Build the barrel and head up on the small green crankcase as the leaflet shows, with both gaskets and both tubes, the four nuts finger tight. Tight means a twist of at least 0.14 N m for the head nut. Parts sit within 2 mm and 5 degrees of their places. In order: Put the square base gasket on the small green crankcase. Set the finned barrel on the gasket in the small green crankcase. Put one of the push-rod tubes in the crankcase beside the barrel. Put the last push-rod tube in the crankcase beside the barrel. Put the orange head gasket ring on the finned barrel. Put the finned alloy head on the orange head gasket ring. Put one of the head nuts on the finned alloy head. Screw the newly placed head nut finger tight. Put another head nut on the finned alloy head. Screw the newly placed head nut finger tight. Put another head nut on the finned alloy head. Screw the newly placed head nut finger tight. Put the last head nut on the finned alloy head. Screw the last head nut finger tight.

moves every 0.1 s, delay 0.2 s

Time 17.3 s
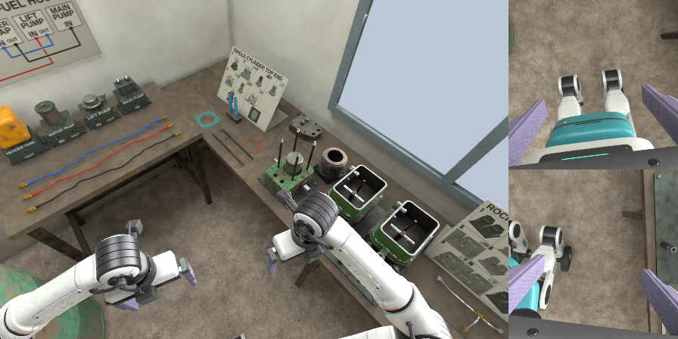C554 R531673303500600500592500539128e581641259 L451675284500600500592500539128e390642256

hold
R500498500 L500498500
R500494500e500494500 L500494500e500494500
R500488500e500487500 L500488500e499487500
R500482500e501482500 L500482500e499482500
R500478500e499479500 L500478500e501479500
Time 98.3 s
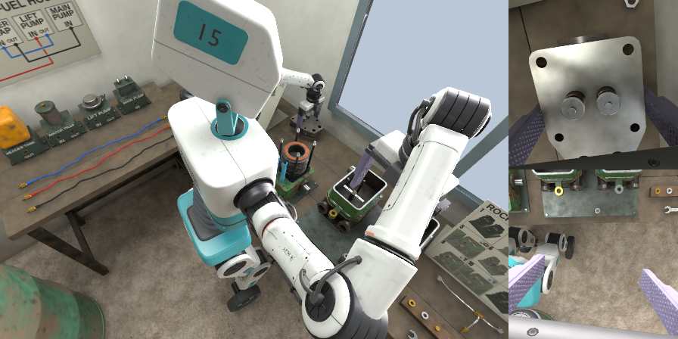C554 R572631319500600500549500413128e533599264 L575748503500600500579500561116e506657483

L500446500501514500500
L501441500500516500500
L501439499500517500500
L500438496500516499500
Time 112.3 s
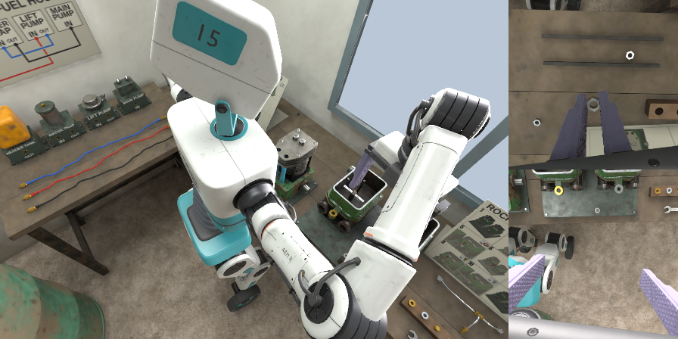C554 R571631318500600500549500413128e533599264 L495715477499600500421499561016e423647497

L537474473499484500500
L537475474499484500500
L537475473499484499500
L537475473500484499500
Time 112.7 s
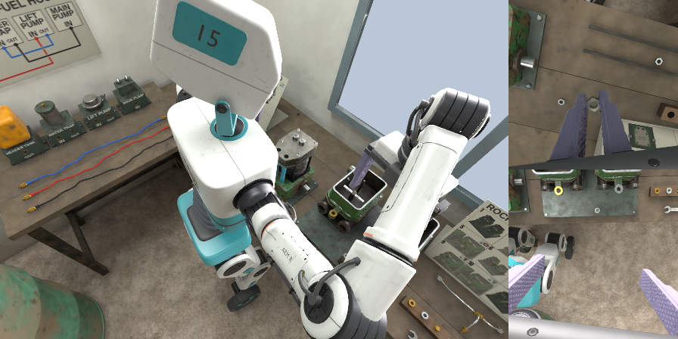C554 R571631318500600500549500413128e533599264 L511704466499600500409499541016e447636503

L537476472500485500500
L538478472499485500500e547475488
L539478472499485499500
L539480472500485499500
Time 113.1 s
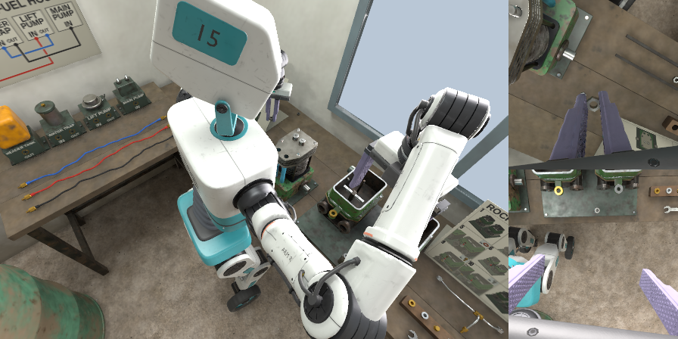C554 R571631318500600500549500413128e533598264 L528693453499600500402499519016e469625499

L538482472500485499500
L535488475500486499500
L529495479499489499500e526486480
L520503486499492499500
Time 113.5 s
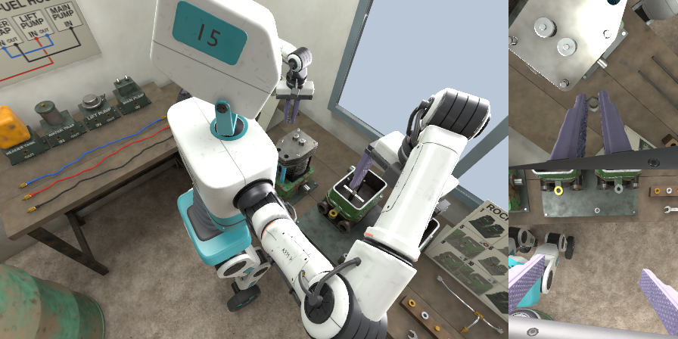C554 R571631318500600500549500413128e533598264 L546685440499600500400499494016e487618490

L511508492500494499500
L504507497
hold
hold
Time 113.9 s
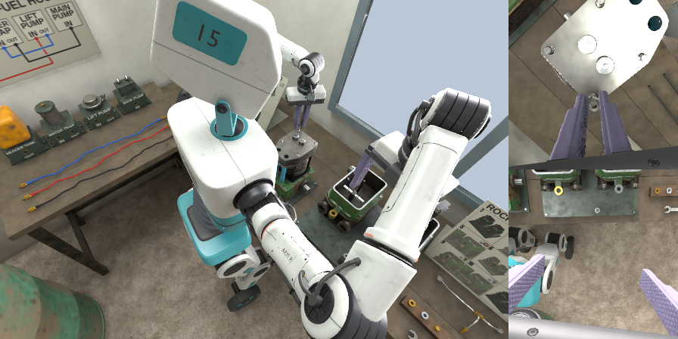C554 R571631318500600500549500413128e533599264 L550688437500600500401500487016e493616486

hold
L500505500
L500509500
L500510500
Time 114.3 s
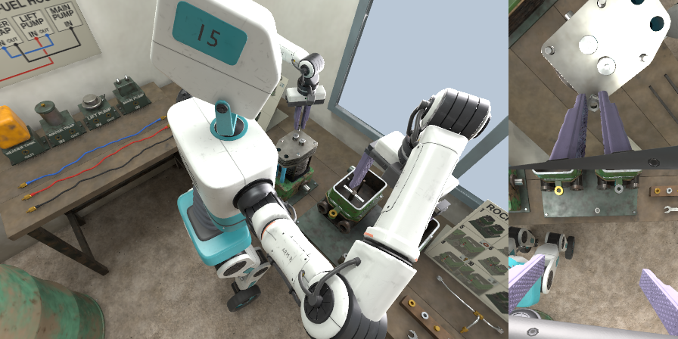C554 R571631318500600500549500413128e533599264 L550689437500600500401500487016e493616486

L500508500
L500505500
hold
L500501500
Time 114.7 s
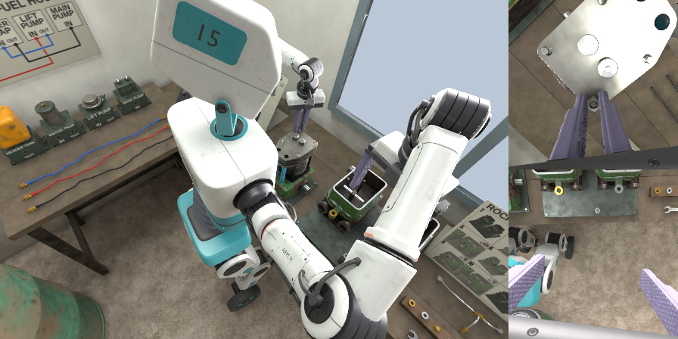C554 R571631318500600500549500413128e533599264 L550692437500600500401500487016e493617486

hold
L500501500500500500515
L500501500500500500509
hold
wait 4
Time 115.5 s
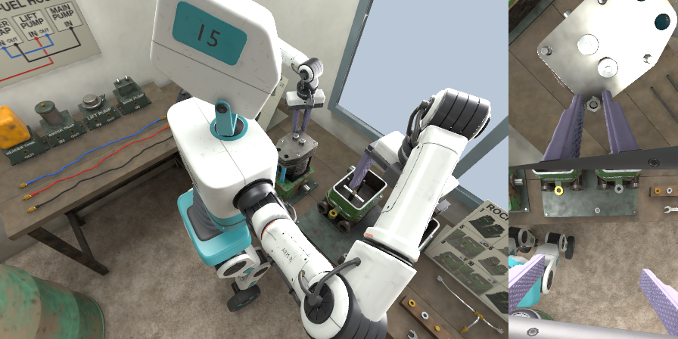C554 R571631318500600500549500413128e533599264 L550692437500600500401500487025e493618486

L500500502
L500500503500500500475
L499500503
hold
L500499500
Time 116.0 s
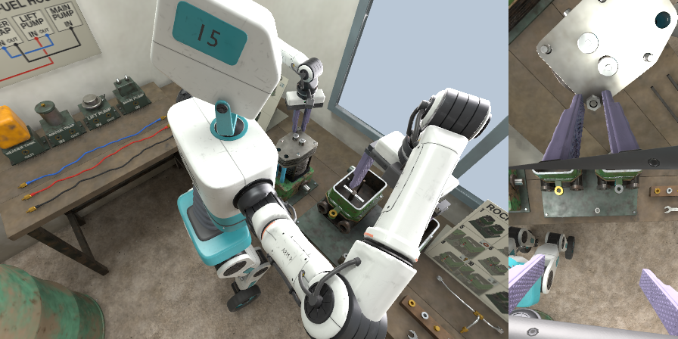C554 R571631318500600500549500413128e533599264 L550692438500600500401500487025e493618487

hold
hold
hold
hold
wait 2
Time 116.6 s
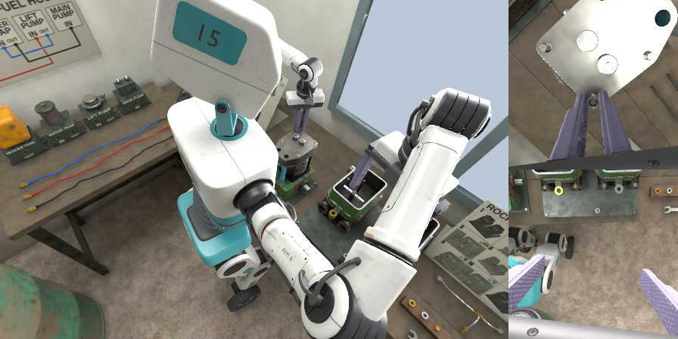C554 R571631318500600500549500413128e533599264 L550692438500600500401500487016e493618487

L500499500
hold
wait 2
L500500500500522500500
L500500500500545500500
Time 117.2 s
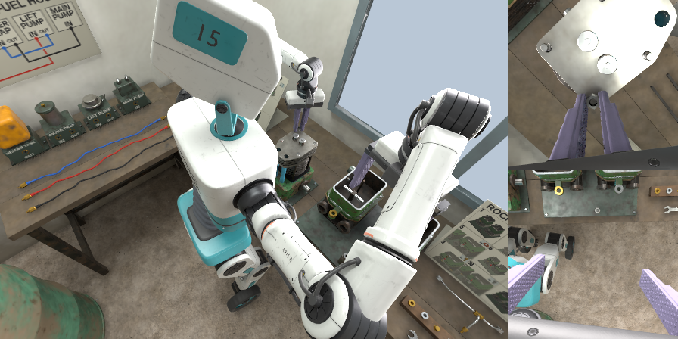C554 R571631318500600500549500413128e533599264 L550691438500600500401500487016e493618487

L500501500500553500500
L500501500500553500500
L499500500500553500500e501507502
L500500500500553500500
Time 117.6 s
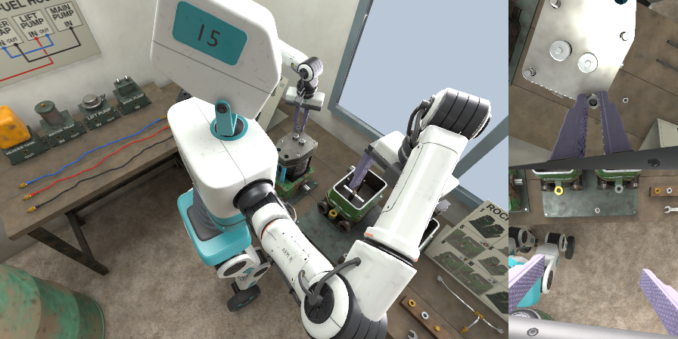C554 R571631318500600500549500413128e533599264 L550692438500600500412500548016e494622488

L500500499500553500500
L499500500500553500500
L499500500500553500500
L499500500500553501500e502506501
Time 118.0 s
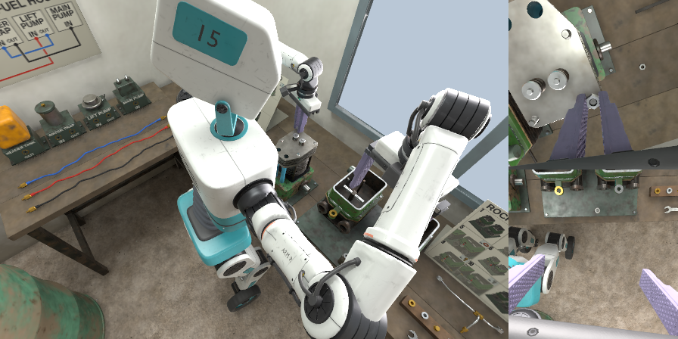C554 R571631318500600500549500413128e533599264 L550692438501600500484500599016e494626489

L500501500500553501500
L500500500500553501500
L500500500500553500500
L500500500500553500500
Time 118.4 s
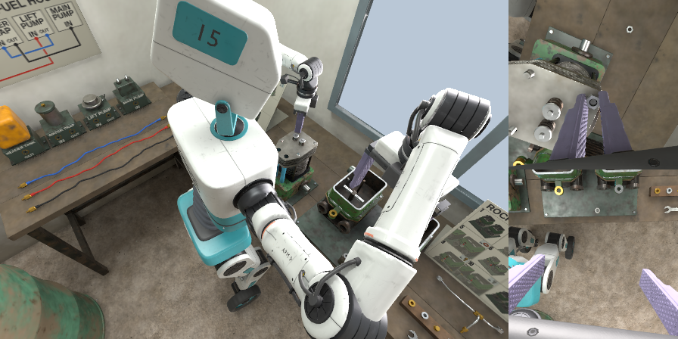C554 R571631318500600500549500413128e533599264 L550692438500600500560500580016e495629490

L499501500500554500500e501506501
L500500500500554500500
L500500500500553500500
L500500500500553500500
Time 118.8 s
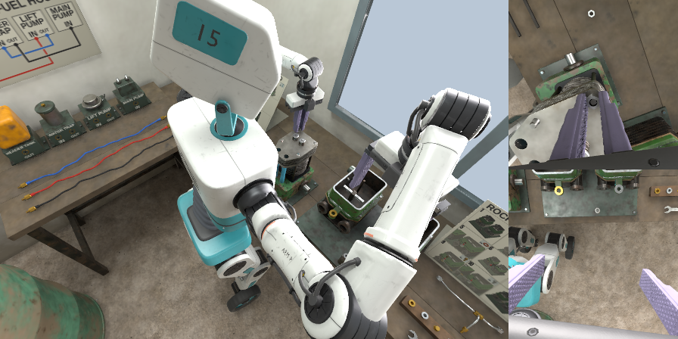C554 R571631318500600500549500413128e533598264 L550692438500600500599500512016e496632490

L500500500500553500500e501503500
L500500500500553500500
L500500500500553500500
L500501500500553500500
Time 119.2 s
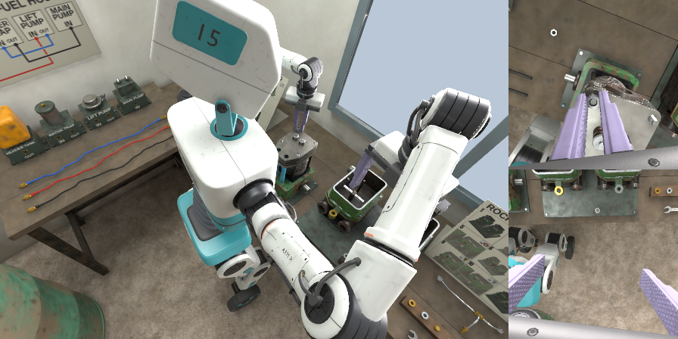C554 R571631318500600500549500413128e533598264 L550692438500600500578500437016e496634490

L500500500500553500500
L500500500500553500500
L500499500500553500500e501503500
L500499500500550500515
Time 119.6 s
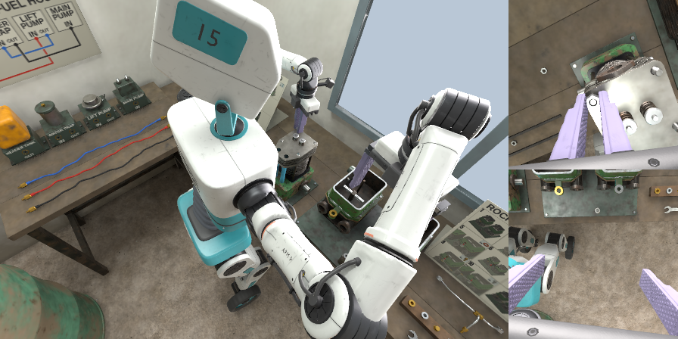C554 R571631318500600500549500413128e533598264 L550692438500600500518500402016e497638490

L500499500500531500509
L500499500500511500500
hold
hold
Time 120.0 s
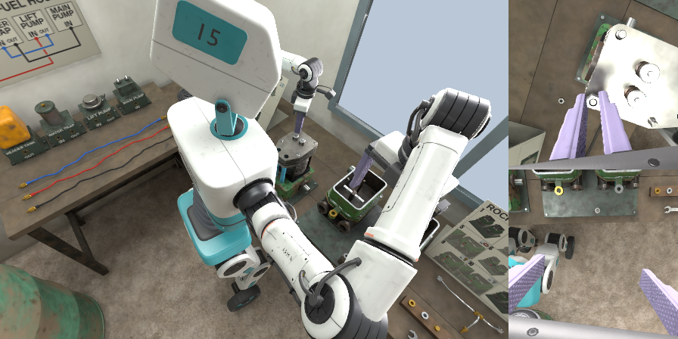C554 R571631318500600500549500413128e533598264 L550692438500600500462500408031e498639490

hold
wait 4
L500501500
hold
L500501500
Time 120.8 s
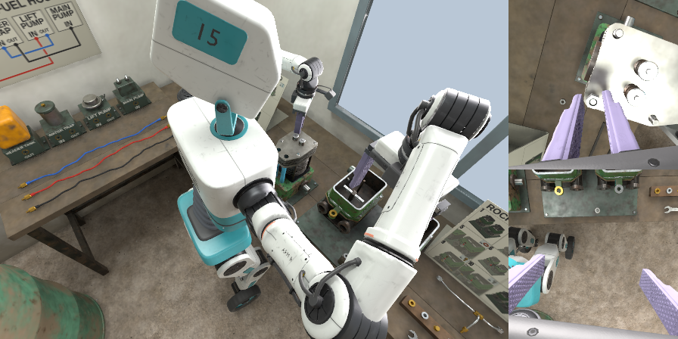C554 R571631318500600500549500413128e533598264 L550692438500600500462500408025e498639490

hold
hold
L500500500500477500500
L500500500500454500500
L500500500500445500500e498492500
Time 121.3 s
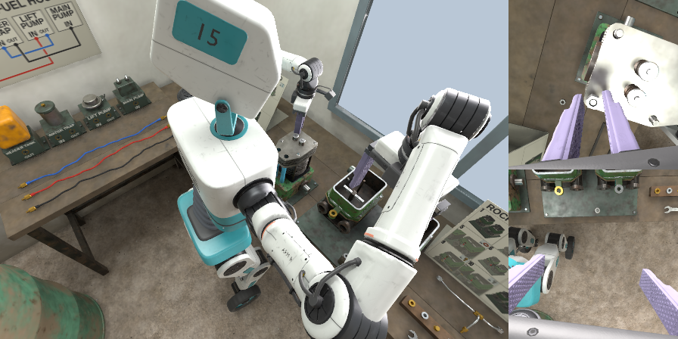C554 R571631318500600500549500413128e533598264 L550692438500600500474500403025e498639490

L500500500500445500500
L500500500500445500500
L500500500500444500500
L500500500500444500500
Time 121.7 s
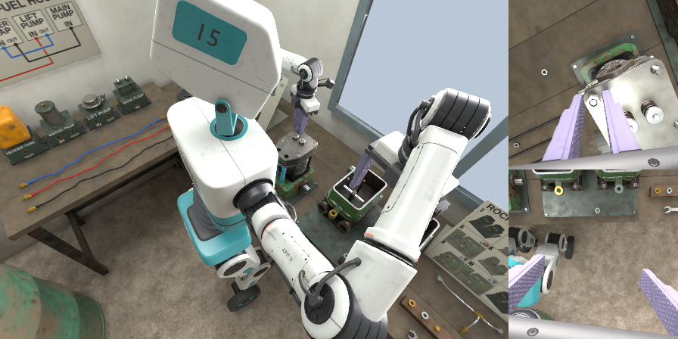C554 R571631318500600500549500413128e533598264 L550692438500600500554500416025e497636490

L500500500500445500500e497491500
L500500500500445500500
L500499500500445500500
L500500500500445500500
